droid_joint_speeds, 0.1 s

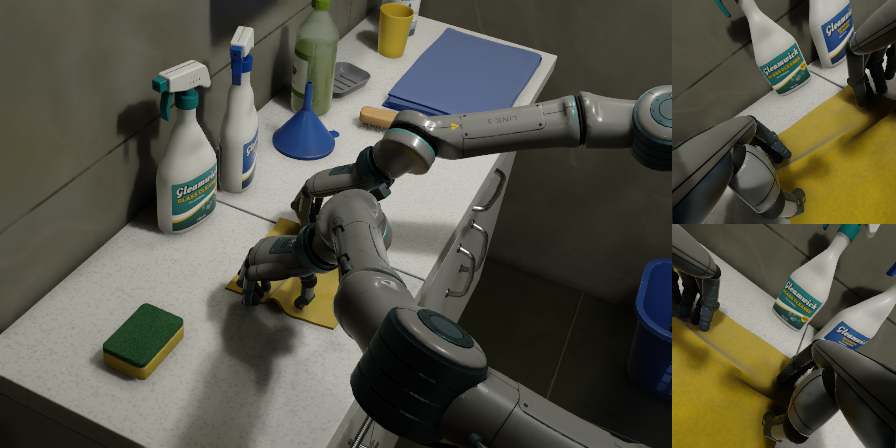R joints 107 23 56 67 94 40 -162, 715 -73 887, -1 11 -99, 96 27 2, 43, tips 16 14 122, 21 69 123, 4 74 122, -12 69 120, -28 74 107. L joints 111 24 57 83 55 63 -109, 673 70 887, 5 -10 -99, -96 -27 -2, 42, tips 15 -13 122, 21 -68 123, 4 -71 123, -12 -68 120, -28 -74 108. Torso joints 747. Camera 142 731 1689, 44 -65 -62, -77 -62 10

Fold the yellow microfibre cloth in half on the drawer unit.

[0.00, 0.00, 0.00, 0.00, 0.00, 0.00, 0.00, 0.58, 0.000, 0.000, 0.000, 0.000, -0.015, 0.000, 0.000, -0.011, 0.000, 0.000, -0.017, 0.000, -0.008, -0.023, -0.002, 0.00, 0.00, 0.00, 0.00, 0.00, 0.00, 0.00, 0.58, 0.000, 0.000, 0.000, 0.000, 0.015, 0.000, 0.000, 0.014, 0.000, 0.000, 0.017, 0.000, 0.000, 0.000, 0.000, 0.000]
